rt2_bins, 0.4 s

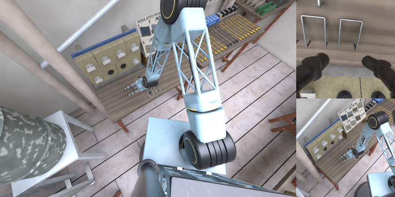R 540 370 93, 36 40 -84, -71 70 3, 54, tips 0 -39 176, 30 122 159, 0 38 178, -30 125 157. Base. Camera 0 212 1016, 41 6 -91, 14 -99 0

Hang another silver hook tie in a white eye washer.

0 123 132 111 131 124 128 165 128 128 128 128 128 128 128 128 128 128 128 128 128 128 128
